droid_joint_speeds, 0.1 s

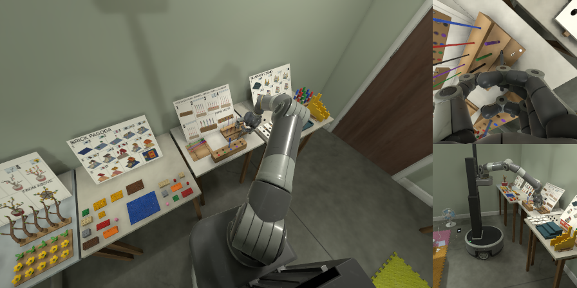R joints 46 73 25 59 -25 57 88, 705 -336 847, 20 21 -96, -68 -67 -29, 21, tips 0 -53 173, 30 -25 119, 0 -9 162, -30 -25 119. Torso joints 853. Base. Head -20 52. Camera 11 131 1716, 58 -21 -79, -34 -94 0

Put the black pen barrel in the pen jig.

[0.00, 0.00, 0.00, 0.00, 0.00, 0.00, 0.00, 0.83, 0.000, -0.015, 0.003, 0.000, 0.000, 0.000, 0.000, 0.000, 0.000, 0.000, 0.000, 0.000, 0.000, 0.000, 0.000, 0.00, 0.00, 0.00]
